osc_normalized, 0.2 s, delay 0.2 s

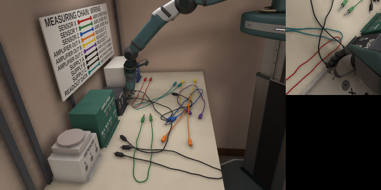R 527 -456 50, -17 -63 -76, 46 63 -63, 8, tips 15 35 124, 24 57 125, 7 59 125. Base. Camera 843 630 567, -30 -85 -44, -92 37 -9

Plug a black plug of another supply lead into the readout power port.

[0.029, -0.018, 0.003, 0.000, 0.000, 0.000, 1.00, -0.005, 0.005, -0.007, -0.001, -0.009, -0.005, 0.003, -0.008, -0.002, 0.000, 0.000, 0.000]
